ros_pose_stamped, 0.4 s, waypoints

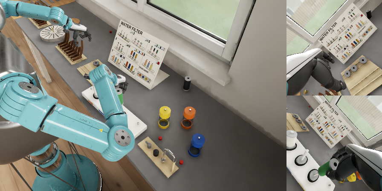R 418 -143 212, -2 1 -100, 97 26 -2, 31, tips 16 23 124, 24 69 125, 6 69 125. L 490 328 234, 0 0 -100, -100 0 0, 50, tips 15 -2 124, 15 -90 125, 6 -44 74. Base. Camera 60 -762 948, 44 53 -73, 77 -64 0
right_pose: {position: {x: 0.4180, y: -0.1426, z: 0.2123}, orientation: {x: -0.609, y: -0.793, z: 0.003, w: 0.009}}
right_gripper: {position: 0.0312}
right_thumb: {thumb_x: 0.0160, thumb_y: 0.0227, thumb_z: 0.1241}
right_index: {index_x: 0.0236, index_y: 0.0688, index_z: 0.1252}
right_middle: {middle_x: 0.0058, middle_y: 0.0691, middle_z: 0.1253}
left_pose: {position: {x: 0.4897, y: 0.3276, z: 0.2339}, orientation: {x: -0.708, y: 0.707, z: -0.001, w: 0.001}}
left_gripper: {position: 0.0496}
left_thumb: {thumb_x: 0.0151, thumb_y: -0.0024, thumb_z: 0.1240}
left_index: {index_x: 0.0146, index_y: -0.0903, index_z: 0.1252}
left_middle: {middle_x: 0.0062, middle_y: -0.0438, middle_z: 0.0738}
base: {forward: 0.0000, left: 0.0000, turn_left: 0.000}

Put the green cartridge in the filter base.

right_pose: {position: {x: 0.4181, y: -0.1428, z: 0.2016}, orientation: {x: -0.609, y: -0.793, z: 0.003, w: 0.009}}
right_gripper: {position: 0.0162}
right_thumb: {thumb_x: 0.0165, thumb_y: 0.0379, thumb_z: 0.1211}
right_index: {index_x: 0.0231, index_y: 0.0602, index_z: 0.1235}
right_middle: {middle_x: 0.0058, middle_y: 0.0618, middle_z: 0.1231}
left_pose: {position: {x: 0.4896, y: 0.3277, z: 0.2339}, orientation: {x: -0.708, y: 0.706, z: -0.001, w: 0.001}}
left_gripper: {position: 0.0499}
left_index: {index_x: 0.0146, index_y: -0.0905, index_z: 0.1252}
left_middle: {middle_x: 0.0062, middle_y: -0.0438, middle_z: 0.0739}
base: {forward: 0.0002, left: 0.0001, turn_left: 0.000}
